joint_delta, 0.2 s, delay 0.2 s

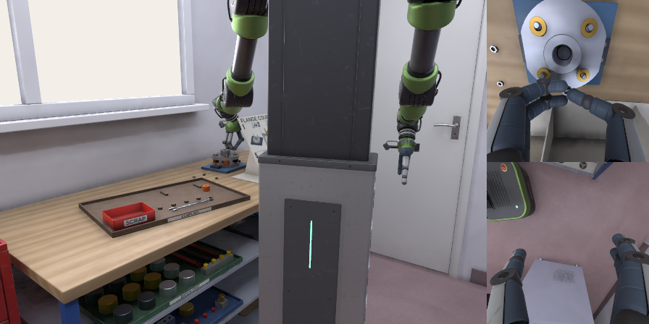R joints 0 39 37 0 -116 0, 600 -220 45, 0 0 -100, 100 0 0, 126, tips 0 -75 146, 12 74 147, -12 74 147. L joints 33 36 51 35 -64 119, 647 518 96, 0 0 -100, 94 -34 0, 0, tips 0 8 129, 12 -9 131, -12 -7 131. Torso joints 816. Base. Camera -929 -129 436, 91 35 -23, 35 -94 -1

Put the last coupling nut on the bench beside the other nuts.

R500500499500500500500 L499496529493478517500t500492494i500506497m500506497 B500500500
